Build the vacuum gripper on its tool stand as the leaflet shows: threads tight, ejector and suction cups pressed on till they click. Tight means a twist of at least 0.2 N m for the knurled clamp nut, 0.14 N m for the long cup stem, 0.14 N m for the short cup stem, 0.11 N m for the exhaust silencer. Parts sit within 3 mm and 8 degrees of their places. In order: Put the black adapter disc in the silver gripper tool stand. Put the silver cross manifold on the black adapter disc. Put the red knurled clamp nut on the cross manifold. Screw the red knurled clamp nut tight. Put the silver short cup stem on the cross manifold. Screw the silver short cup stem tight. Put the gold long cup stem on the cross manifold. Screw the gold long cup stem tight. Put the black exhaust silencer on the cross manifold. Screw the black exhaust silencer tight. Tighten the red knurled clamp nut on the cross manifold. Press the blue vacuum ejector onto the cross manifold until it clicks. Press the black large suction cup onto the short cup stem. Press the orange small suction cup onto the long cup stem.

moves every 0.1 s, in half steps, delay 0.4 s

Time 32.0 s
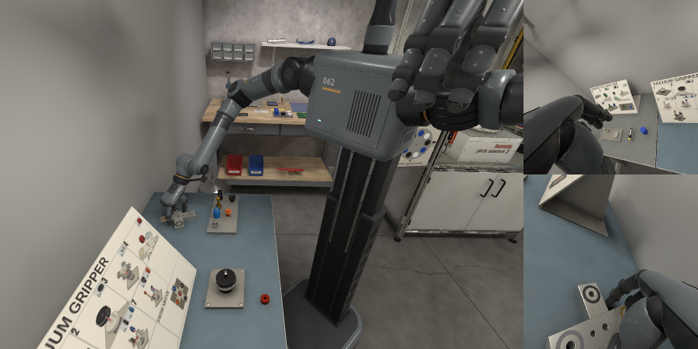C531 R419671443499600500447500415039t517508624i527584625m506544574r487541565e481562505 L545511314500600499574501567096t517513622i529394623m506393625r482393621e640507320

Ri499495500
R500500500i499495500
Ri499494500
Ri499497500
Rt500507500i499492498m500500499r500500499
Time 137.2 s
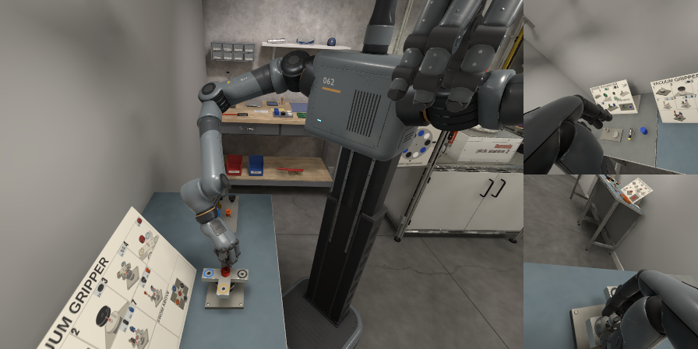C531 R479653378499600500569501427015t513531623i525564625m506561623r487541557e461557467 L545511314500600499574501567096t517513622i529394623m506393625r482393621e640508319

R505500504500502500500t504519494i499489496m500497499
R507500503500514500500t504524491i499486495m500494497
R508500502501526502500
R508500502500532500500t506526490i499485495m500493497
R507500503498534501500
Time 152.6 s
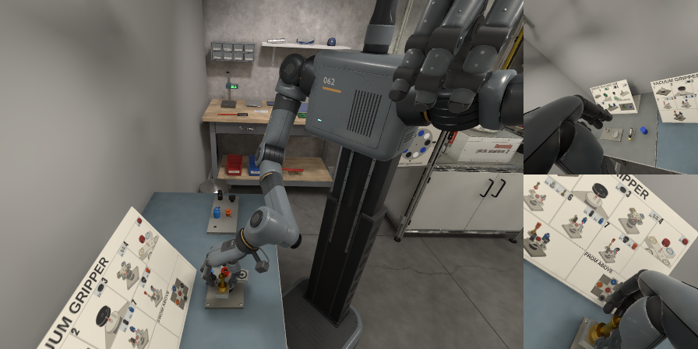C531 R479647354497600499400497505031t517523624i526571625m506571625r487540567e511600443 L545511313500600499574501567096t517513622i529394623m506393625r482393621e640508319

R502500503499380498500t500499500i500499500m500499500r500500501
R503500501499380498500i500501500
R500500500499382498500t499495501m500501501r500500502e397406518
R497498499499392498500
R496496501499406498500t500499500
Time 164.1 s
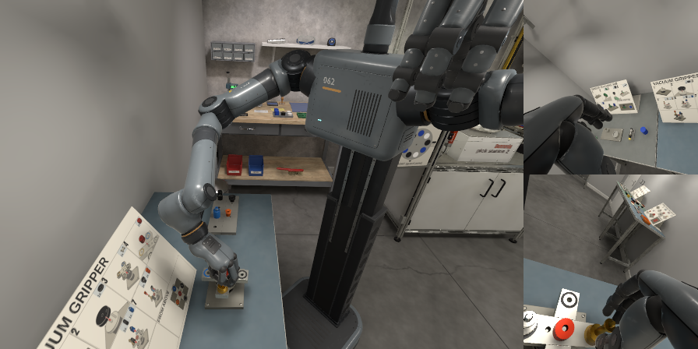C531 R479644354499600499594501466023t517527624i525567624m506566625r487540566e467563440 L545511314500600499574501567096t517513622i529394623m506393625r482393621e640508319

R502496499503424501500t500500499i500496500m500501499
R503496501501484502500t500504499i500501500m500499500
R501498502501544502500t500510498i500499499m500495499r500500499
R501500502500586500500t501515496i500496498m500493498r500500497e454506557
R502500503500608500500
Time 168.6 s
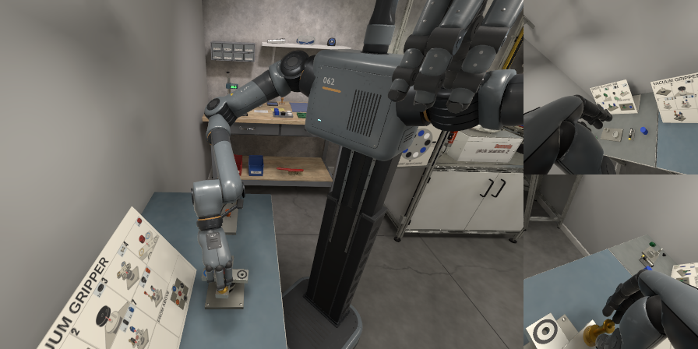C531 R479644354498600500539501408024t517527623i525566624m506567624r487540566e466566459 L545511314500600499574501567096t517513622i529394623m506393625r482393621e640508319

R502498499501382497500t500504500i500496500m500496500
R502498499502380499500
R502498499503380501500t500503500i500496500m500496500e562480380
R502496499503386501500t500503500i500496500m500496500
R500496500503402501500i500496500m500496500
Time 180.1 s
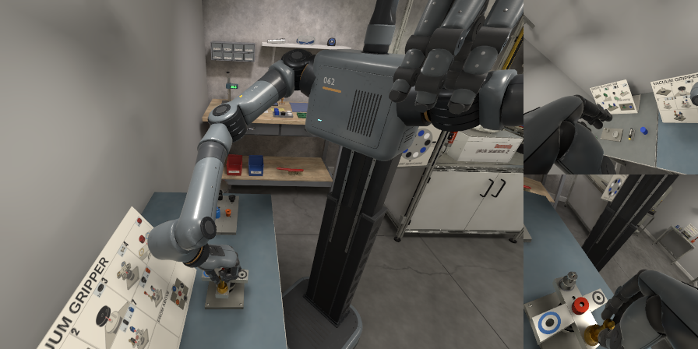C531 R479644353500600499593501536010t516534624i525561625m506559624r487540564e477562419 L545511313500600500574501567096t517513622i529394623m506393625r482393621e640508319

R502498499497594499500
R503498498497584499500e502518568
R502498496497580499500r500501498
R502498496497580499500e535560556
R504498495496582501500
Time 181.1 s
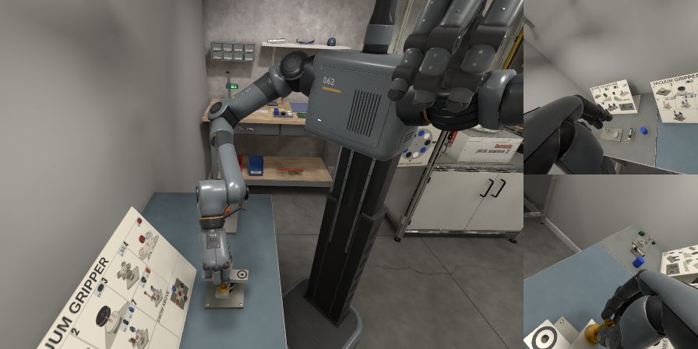C531 R479644354500600500510500400009t517534623i525560624m506558624r487541557e471574464 L545511314500600499574501567096t517513622i529394623m506393625r482393621e640508319

R497498495499618503500t502514496i500495498m500496498e584540416
R497498495501604502500t501506498i500498499m500498499
R497498495502586503500t501500500i500501500m500501500
R498496497502554503500t501500500i500502501m500501500
Rt501500500i500503501m500502500
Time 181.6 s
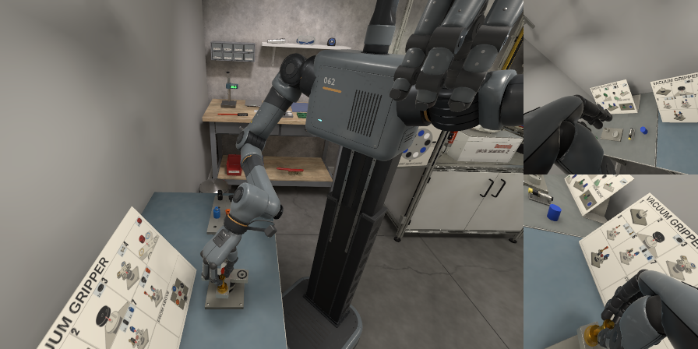C531 R479645354500600500418500442009t516533624i525560624m506557624r486543556e496597459 L546511314500600499574501567096t517513622i529394623m506393625r482393621e640508319

R500500500502504499500t501499499i500504500m500502499
Rt501497500i500505500m500505500
Rt501496499i500505500m500507500r500499505
Rt501500499i500501500m500503500r500497506
R502500499500480500500t500496500i500504500m500506500r500498507e478498517
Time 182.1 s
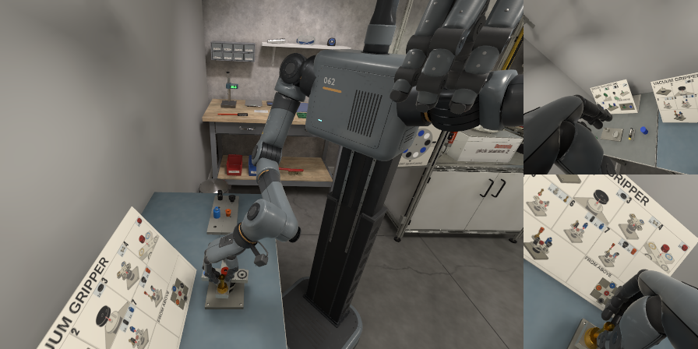C531 R479644353499600500400499502014t516530624i525561625m506560625r486543556e508599443 L545511313500600500574501567096t517513622i529394623m506393625r482393621e640508319

R502500499500452500500t500495500i501506500m500506500r500499505e453492545
R499500503500424500500m500506500r500500504
R499500503500402500500t500497500
R501500504500390500500e420462579
R502500503499386498500r500500501
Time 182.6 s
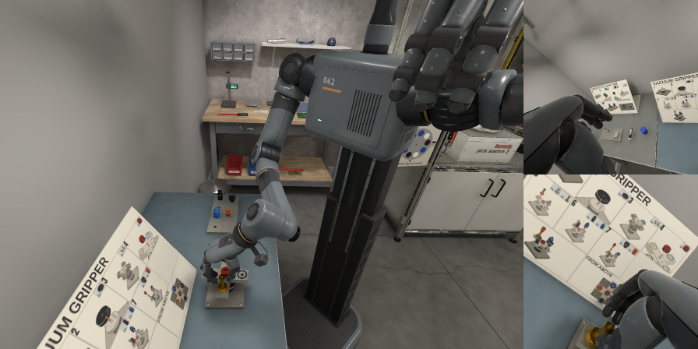C531 R479644353500600500400500497023t517527623i525566625m506566624r487540562e507599444 L545511313500600499574501567096t517513622i529394623m506393625r482393621e640508319

R501500502499386498500
R502500499499388498500
R500498500499394498500
R498498501499406498500
R497498502501414497500
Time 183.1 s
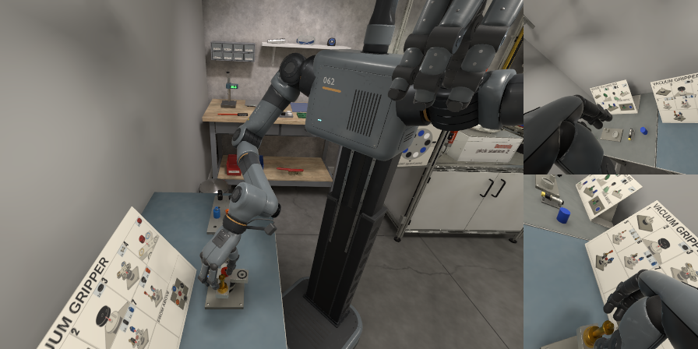C531 R479644354499600501440500420034t517522623i526572625m506572624r487540566e488591463 L545511314500600499574501567096t517513622i529394623m506393625r482393621e640508319

R497498502501420497500
R496496501499424498500
R497496499500422500500
R502496499502410499500
R503496498501400497500
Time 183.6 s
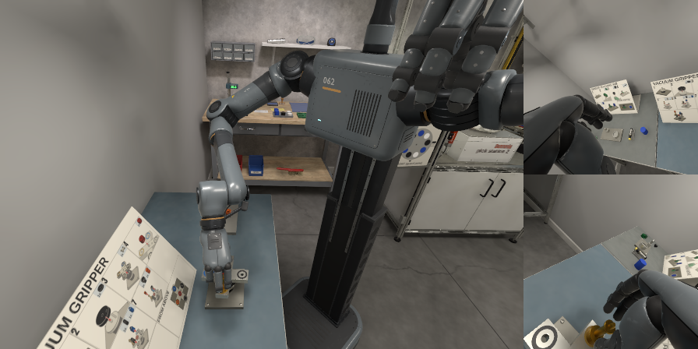C531 R479645354499600500528501404034t517521623i526572625m506572624r487540567e467568460 L545511314500600499574501567096t517513622i529394623m506393625r482393621e640508319

R503498498501394497500
R502498499502390499500
R502498499502388499500
R502498499502386499500e561486385
R502512499503400501500
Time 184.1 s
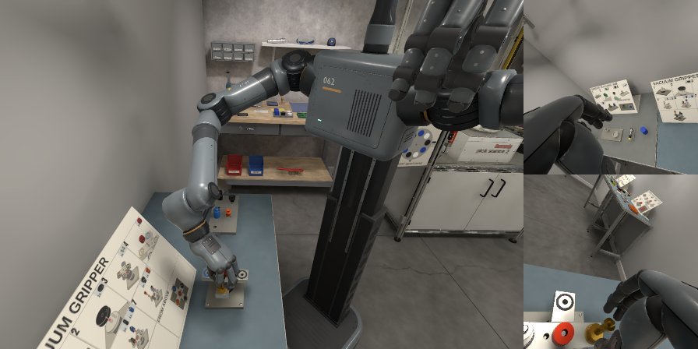C531 R479644354499600499588501452034t517521623i526572625m506572624r487540567e465562443 L545511314500600499574501567096t517513622i529394623m506393625r482393621e640508319

R500530500501416502500t500501500i500499500m500499500
R501540502501448502500t500505500i500495500m500495500
R500540500
R501528502501496502500t500504500i500495500m500495500
R501512502t500504500i500495500m500495500
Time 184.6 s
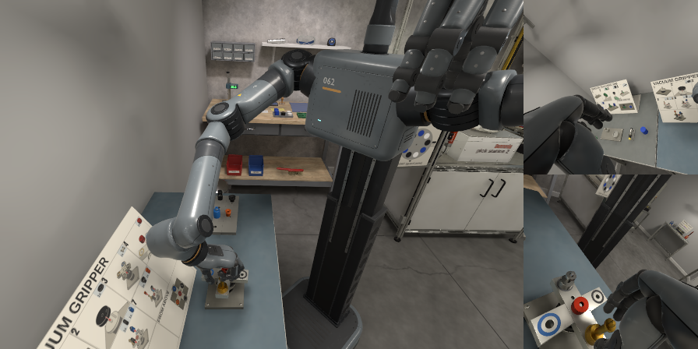C531 R479646353501600499588500548034t517521623i526572625m506572624r487540567e479561415 L545511313500600499574501567096t517513622i529394623m506393625r482393621e640508319

Ri500495500m500495500
Rt500503500i500495500m500495500
Rt500499500i500495500m500501500
Rt500503499i500498499m500498499
Rt501509498i500497499m500496498r500500498
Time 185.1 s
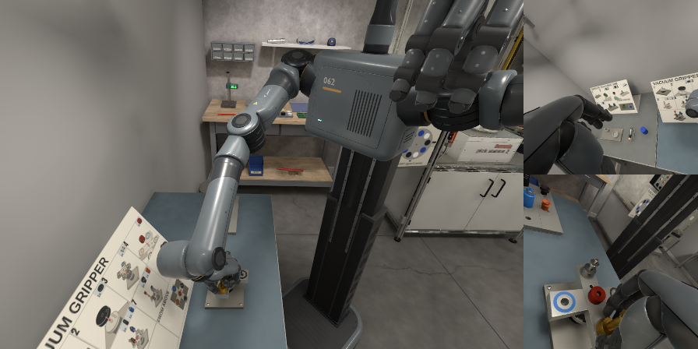C531 R479654354501600499574500567022t517527623i525566625m506566624r487540567e493564405 L545511313500600499574501567096t517513622i529394623m506393625r482393621e640508319

Rt501512497i500496498m500494498r500500497
R500500500500518500500i500495498
R500500500500542500500r500500497e460496526
R500500500500566500500t501512497i499493498m500493498r500500497
R499500503500482500500t502512497
Rr500500497
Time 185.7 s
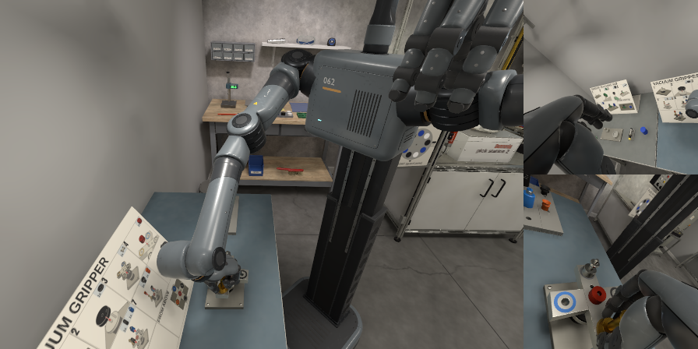C531 R479654354500600499575500566017t517529623i525562625m506563624r487540564e493564405 L545511313500600499574501567096t517513622i529394623m506393625r482393621e640508319

R500500500
hold
Ri500495499r500501498
Rt502514496i499494498r500501498
R500500500500504500500t502521494i499490497m500490496
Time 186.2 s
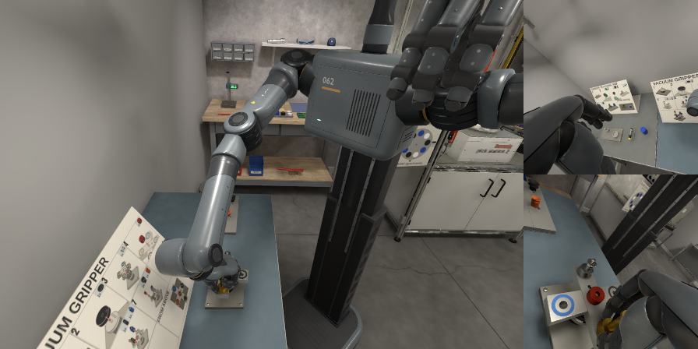C531 R479654354500600499579500561016t517529623i525561624m506562625r487540560e491564407 L545511314500600499574501567096t517513622i529394623m506393625r482393621e640508319

R503498498500516500500t503524492i499488496m500488495r500501499
R503498498500524500500t503524491m500488494r500501499
R503498498499528498500t503524491r500501499
R503498498499528498500r500501499
R503498498500528500500t503521492i499489496m500489495
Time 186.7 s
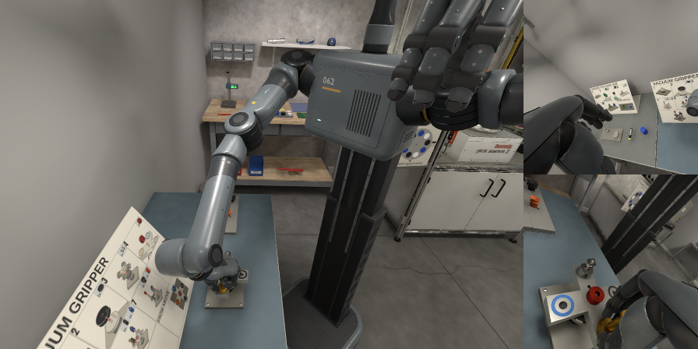C531 R479654354500600499580500559016t517530623i525561624m506562625r487541558e491564406 L545511314500600499574501567096t517513622i529394623m506393625r482393621e640508319

R505498497500528500500t503522492m500488495
R505498497500528500500t504524491i499488496
R502498496499524498500i499489496
Rm500488494
R504498495
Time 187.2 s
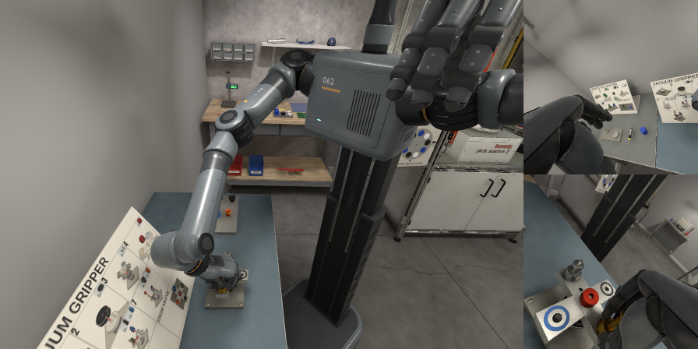C531 R479654354500600500593500537015t516530623i525561624m506563625r486543556e484564413 L545511314500600499574501567096t517513622i529394623m506393625r482393621e640508319

hold
R504498495
R504498495498504501500
R504498495498514501500t507524491
R504498495500522500500
R504498495499524498500
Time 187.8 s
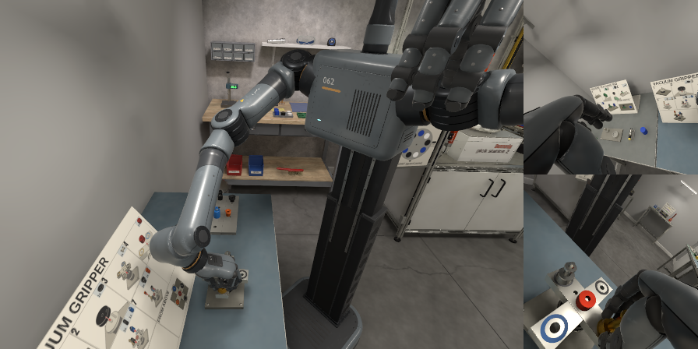C531 R479654354500600500597500525015t515530623i525561624m506563624r486543556e480565417 L545511314500600499574501567096t517513622i529394623m506393625r482393621e640508319

R504498495499518498500
R504498495500510500500
hold
hold
R502500499500500500500
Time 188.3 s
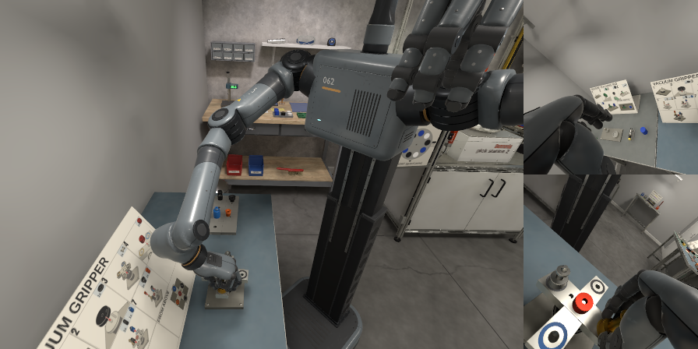C531 R479654354500600500599500510015t515530623i525561624m506563624r486543556e478566422 L545511314500600499574501567096t517513622i529394623m506393625r482393621e640508319

hold
hold
hold
R500500500500500500500
hold
hold
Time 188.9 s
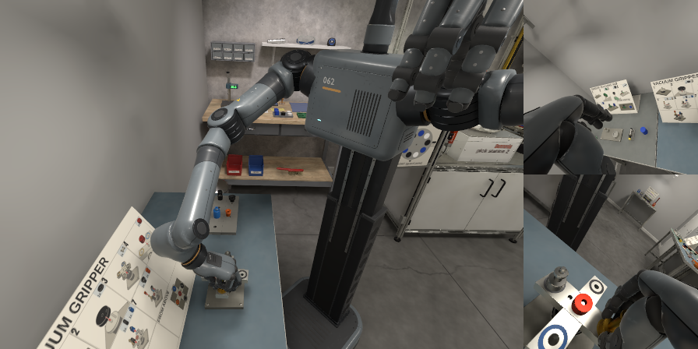C531 R479654354500600500600500508015t515530623i525560624m506563624r486543556e477566423 L545511313500600499574501567096t517513622i529394623m506393625r482393621e640508319

Rt508524491
hold
R500500500500500500500
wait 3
R502498499498488501500t505515496i499493498m500492497
R502496496497476499500t501503500i500499500m500499500
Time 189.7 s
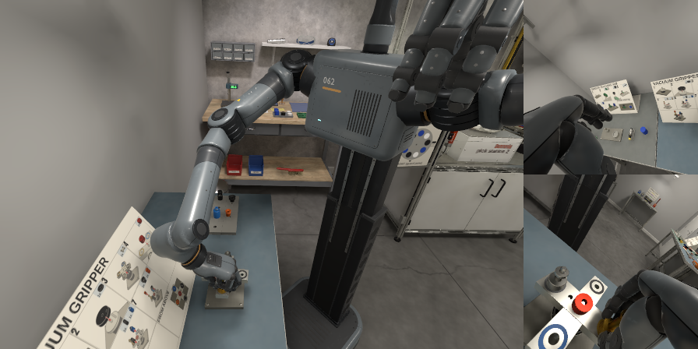C531 R479654354500600500600500509015t516530623i525561624m506563624r486543556e477566423 L545511313500600499574501567096t517513622i529394623m506393625r482393621e640508319

R502496496500480500500t499499500i500501500m500501500
R502492496t499499500i500501500m500502500
R502470503t499499499i500501499m500502499
R501446516500502500500t499499500i500502500m500503500
R500446558500506500500t500494500i501508500m500507500r500499503
R502458597499510498500i501508500r500498506e431476625
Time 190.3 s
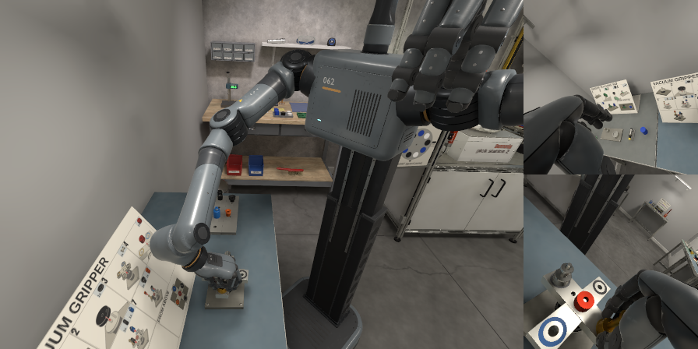C531 R479653354500600499598500521018t517528624i525562625m506563625r486543556e479566419 L545511314500600499574501567096t517513622i529394623m506393625r482393621e640508319

R503478625499512498500m500505500r500497507e443478638
R505498635501514497500t501499500i500502500m500501500r500499506e463482637
R508512639502514499500t501497500i500504500m500503500r500500504e479482636
R505514635502514499500m500503500r500500503e493474627
R502516633501514497500e503468620
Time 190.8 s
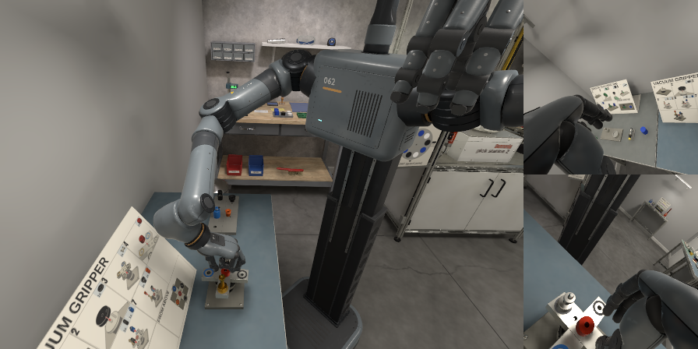C531 R480642364499600499598501518030t516523623i526569624m506570624r487542559e467561437 L545512313500600500574501567096t517513622i529394623m506393625r482393621e640508319

R494516633501514497500e511462610
R487516636502514499500e517456602
R478514634502512499500
R469514631500512500500
R462516628500514500500
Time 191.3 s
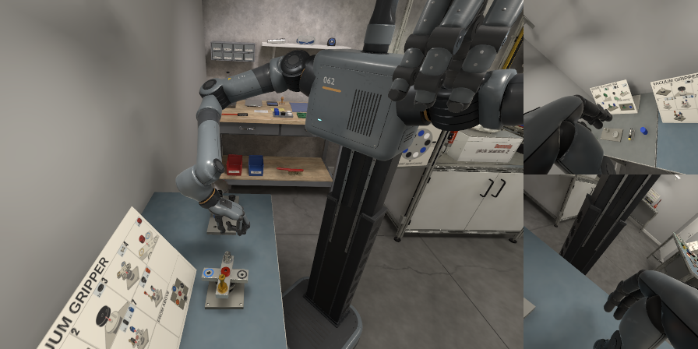C531 R481644400499600499600501505038t517520623i526574624m506574624r487540566e462554473 L545511313500600500574501567096t517513622i529394623m506393625r482393621e640508319

R457516627502514499500
R453514625502512499500
R453514622502512499500
R454516619500512500500
R462516602500510500500
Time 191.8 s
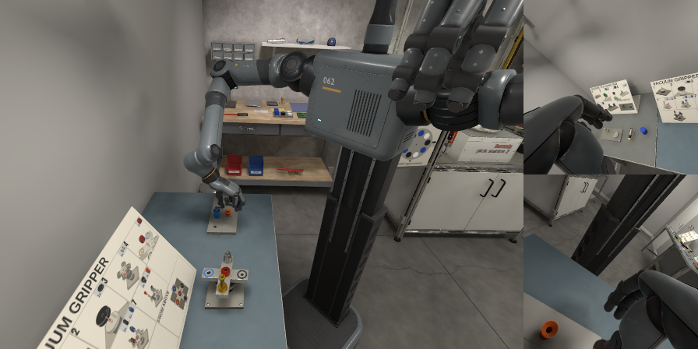C531 R474648436499600499600501492039t517519623i526574624m506574624r487540566e468541497 L545511314500600499574501567096t517513622i529394623m506393625r482393621e640508319

R471514579501508502500e504490507
R481516551503506501500
R489518524
R499514506
R500504500
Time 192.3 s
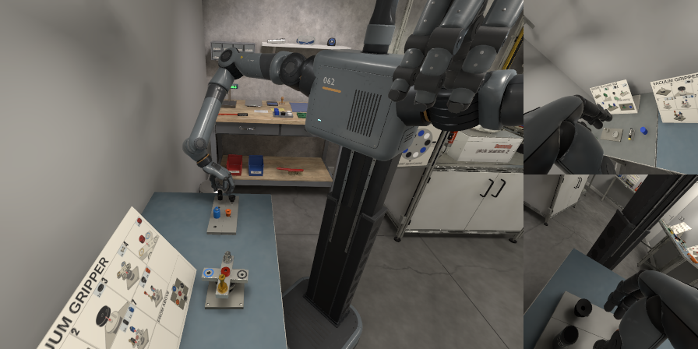C531 R462652468499600499598500481039t517519623i526574624m506574624r487540566e473534506 L545511314500600499574501567096t517513622i529394623m506393625r482393621e640508319

hold
hold
R500514500t500503500i500499500m500498500
R497530499i500500501m500499500
R498532501t500507499i500498500m500497499r500500499
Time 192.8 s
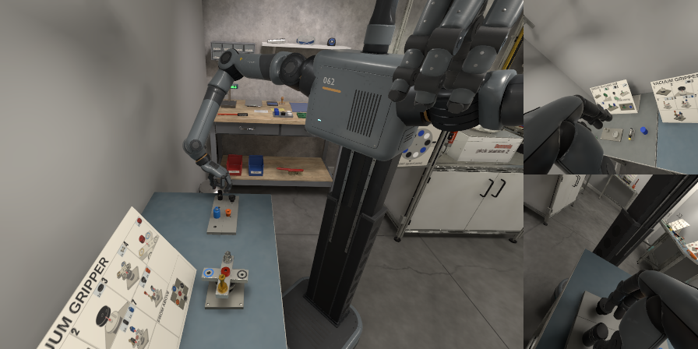C531 R459656475499600500598501479039t517519623i526574624m506574624r487540566e473535506 L545511313500600499574501567096t517513622i529394623m506393625r482393621e640508319

R500526500t500504500i500496500m500496500r500500501
R500514500i499495500
R500504500t500502501i500496500m500496501r500500501
Rt500502500i500495500m500496500
Rt500503500i500495500m500495500
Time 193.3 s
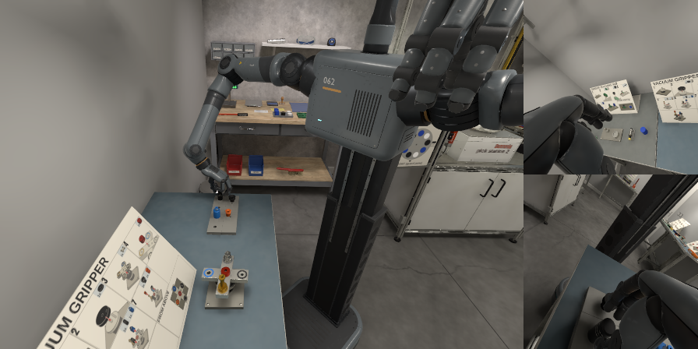C531 R459661475499600500598501479032t517524623i526573625m506572624r487540566e473539505 L545511313500600499574501567096t517513622i529394623m506393625r482393621e640508319

Rt500504500i500495500m500495500
R500500500i500495500m500495500
Rt500503500i500495500m500495500
Rt500499500i500499500m500495500
Rt500502499i500499499m500499499
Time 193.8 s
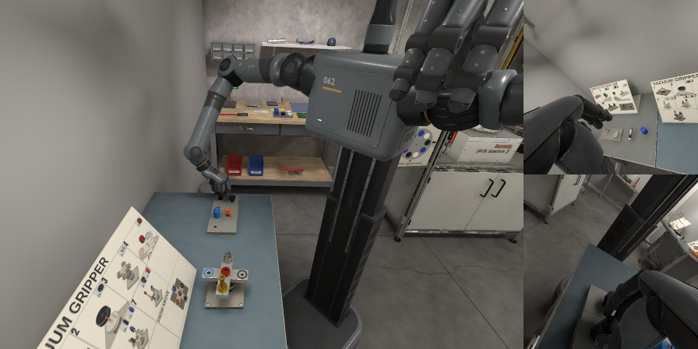C531 R459662475499600500598501479022t517527623i525566625m506566624r487540567e472541504 L545511313500600499574501567096t517513622i529394623m506393625r482393621e640508319

Rt500509498i500497499m500498499r500500498
R500496500t501513497i500495499m500498498r500500497
R502476496t501511498m500497499
R507454486500496500500i499494498m500495498r500500497
R526450452500484500500i499493498r500500497
